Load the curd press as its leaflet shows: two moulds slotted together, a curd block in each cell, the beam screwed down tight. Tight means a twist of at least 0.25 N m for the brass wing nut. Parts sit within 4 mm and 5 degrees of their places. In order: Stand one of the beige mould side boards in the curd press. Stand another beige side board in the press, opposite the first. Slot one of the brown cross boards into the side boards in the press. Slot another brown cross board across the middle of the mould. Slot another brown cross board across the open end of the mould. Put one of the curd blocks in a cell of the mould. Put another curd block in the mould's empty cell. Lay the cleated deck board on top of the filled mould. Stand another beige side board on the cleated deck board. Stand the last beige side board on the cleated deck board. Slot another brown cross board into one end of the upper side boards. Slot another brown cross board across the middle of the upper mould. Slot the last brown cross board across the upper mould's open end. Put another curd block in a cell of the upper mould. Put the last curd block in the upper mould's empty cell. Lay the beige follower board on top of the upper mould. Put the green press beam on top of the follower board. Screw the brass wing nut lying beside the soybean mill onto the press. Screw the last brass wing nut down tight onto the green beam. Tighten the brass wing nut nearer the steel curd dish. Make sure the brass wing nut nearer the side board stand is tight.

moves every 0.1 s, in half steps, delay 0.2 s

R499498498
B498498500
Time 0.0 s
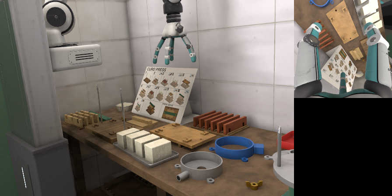C512 R527522530500600500432500573158t500410647i585472647m553573647r447573647l415472647e452392514

B492492500
B484484500
B476477499
B469470499
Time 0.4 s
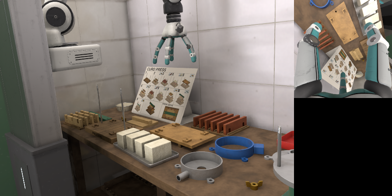C512 R527522527500600499432500573158t500410647i585472647m553573647r447573647l415472647e452392512

B465466499
B462463499
B461462499
B462463499
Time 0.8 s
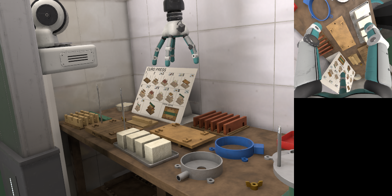C512 R526522506500600500432500574158t500410647i585472647m553573647r447573647l415472647e451392494

B465466499
B469470499
B475475499
B482482499
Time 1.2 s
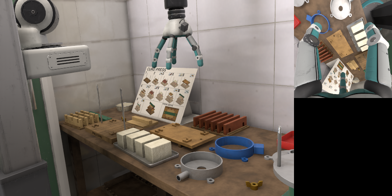C512 R525522484500600500433500574158t500410647i585472647m553573647r447573647l415472647e450392472

B490490500
R498500506
hold
hold
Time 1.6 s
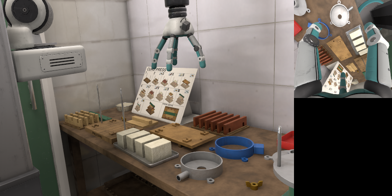C512 R525522474500600500433500574158t500410647i585472647m553573647r447573647l415472647e450392460

hold
hold
hold
hold
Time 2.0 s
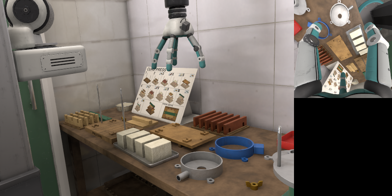C512 R525522475500600500433500574158t500410647i585472647m553573647r447573647l415472647e450392460

hold
R498502499
R499512498e500512500
R499526498e498528499
R498538499e500540500
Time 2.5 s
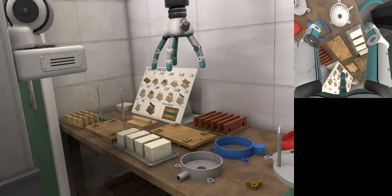C512 R525522475500600500433500574158t500410647i585472647m553573647r447573647l415472647e450392460

R498548499e506544502
R499548498e506544502
R499542498e502542501
R498538499e498540499
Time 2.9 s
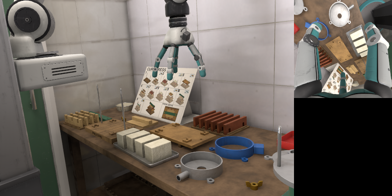C512 R525531475500600500433500574158t500410647i585472647m553573647r447573647l415472647e451400460

R498538499e500540500
R499536498e498540499
R499538498e498540499
R498538499e500542500
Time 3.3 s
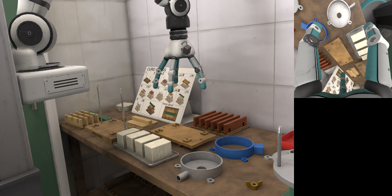C512 R525540475500600500433500574158t500410647i585472647m553573647r447573647l415472647e451409460

R498534499e498540499
R498524499e492534498
R499510498e494518498
hold
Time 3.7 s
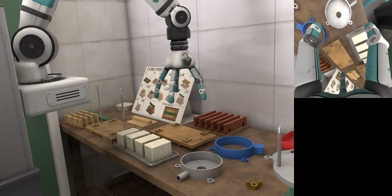C512 R525548475500600500433500574158t500410647i585472647m553573647r447573647l415472647e450418460

hold
hold
hold
hold
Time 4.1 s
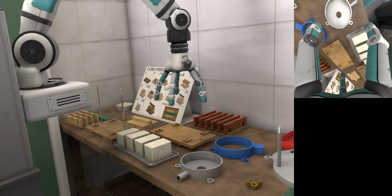C512 R525550475500600500433500574158t500410647i585472647m553573647r447573647l415472647e450420460

Ri505499498l495499498
Ri513496493l487496493
Ri519494489l481494489
Ri518494489l482494489
Ri512496491l488496491
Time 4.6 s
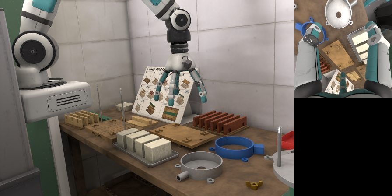C512 R525550475500600500433500574158t500410647i588472646m553573647r447573647l412472646e450420460

Ri510497492l490497492
Ri505498496l495498496
Ri504499496l496499496
R497500503500498500500t500502500i503499497m499499500r501499500l497499497
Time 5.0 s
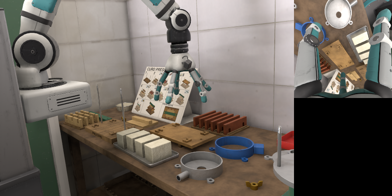C512 R525550475500600500433500574158t500410647i608465634m553573647r447573647l392465634e450420460

R486502519500492500500t500505500m497496500r503496500
R474504538499484502500t500508500m495493500r505493500
R460508566498474501500t500510500m494492500r506492500
R447514589497466503500t500510500m494492500r506492500
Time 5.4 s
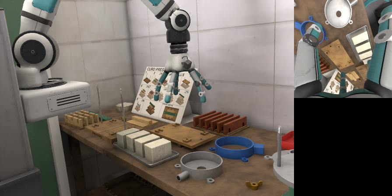C512 R524550475500600500432500573158t500411647i612464630m552572647r448572647l388464630e449420460

R438516601499460504500t500508500m494492500r506492500
R437516605499458504500t500506500m494491500r506491500
R436516606500458506500t500505500m494491500r506491500
R436518606500458506500t500506500m494491500r506491500
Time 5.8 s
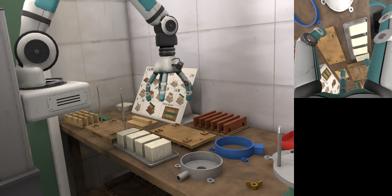C512 R513553494498600497415500553134t500425647i613463629m544561647r456561647l387463629e447420467

R436518606500456506500t500507500m493491500r507491500
R436516606500456506500t500508500m493491500r507491500
R436516606502458507500t500508500m493491500r507491500
R436516606502458507500t500508500m493491500r507491500
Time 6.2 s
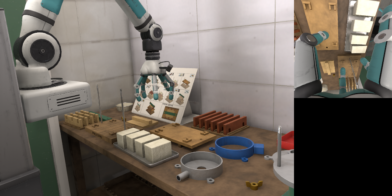C512 R499557518495600494403497524111t500432647i613463629m537550647r463550647l387463629e446422477

R436516606502458507500t500508500m493491500r507491500
R436516606502458507500t500508500m493491500r507491500
R436518606502458507500t500509500m493490500r507490500
R436518606504458509500t500510500m493490500r507490500
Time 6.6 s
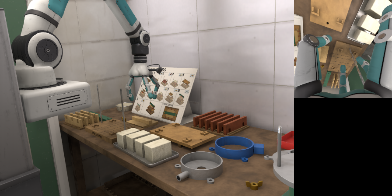C512 R487561538493599492400493495090t500441647i613463629m529541647r471541647l387463629e445427490

R436516606504460509500t500511500m493490500r507490500
R435516604504462507500t500511499m493490499r507490499
R428520600502464507500t500511499m493490499r507490499
R421522594502468507500t500511500m493490500r507490500
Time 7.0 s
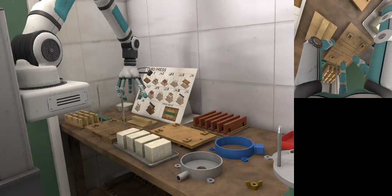C512 R471565565490599490409487461060t500454647i613463629m520528647r480528647l387463629e442434504

R416522588502474507500t500511500m496494500r504494500
R414522583503480505500t500511500m497496500r503496500
R407526577503486503500t500511500m498497500r502497500
R402528572503490503500t500511500m498498500r502498500
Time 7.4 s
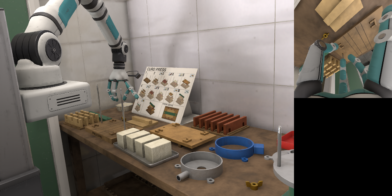C512 R454570586488599487422483440033t500468647i613463629m513517647r487517647l387463629e436445518

R398528566503494503500t500507496i498501502m494493496r506493496l502501502
R395528559t500501500i499500500m499499500r501499500l501500500
R396528557t500501501
R399528556t500508497i498500502m497495497r503495497l502500502
